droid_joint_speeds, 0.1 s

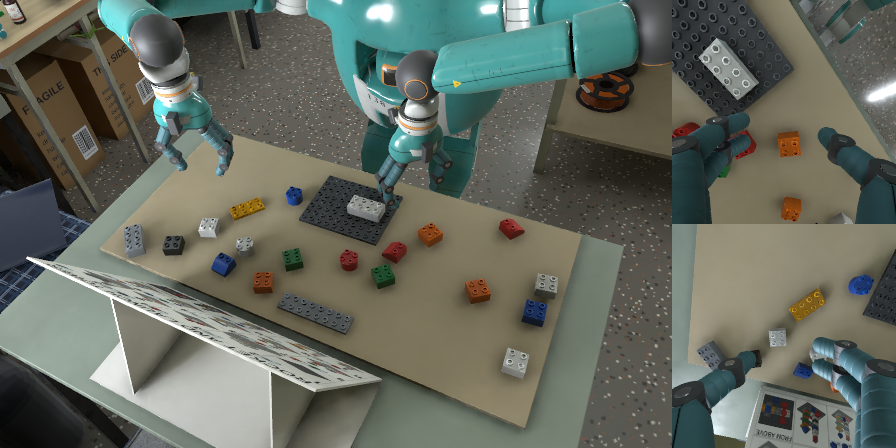R joints 109 74 -63 102 101 -100 -51, 509 -234 158, 0 0 -100, -27 96 0, 54, tips 0 -36 146, 12 35 146, -12 35 146. L joints 133 66 -98 127 105 -70 38, 394 113 90, 0 -3 -100, -70 72 -2, 64, tips 0 41 146, 12 -40 147, -12 -40 147. Torso joints 384. Base. Camera 1056 305 784, -59 -31 -75, -38 92 -8

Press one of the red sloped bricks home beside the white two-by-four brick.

[0.00, 0.00, 0.00, 0.00, 0.00, 0.00, 0.00, 0.57, 0.000, 0.000, 0.000, 0.000, 0.000, 0.000, 0.000, 0.000, 0.000, -0.12, 0.30, 0.04, 0.16, -0.06, -0.04, -0.81, 0.44, 0.000, 0.026, 0.000, 0.000, -0.019, 0.000, 0.000, -0.020, 0.000, 0.000, 0.000, 0.000, 0.00]
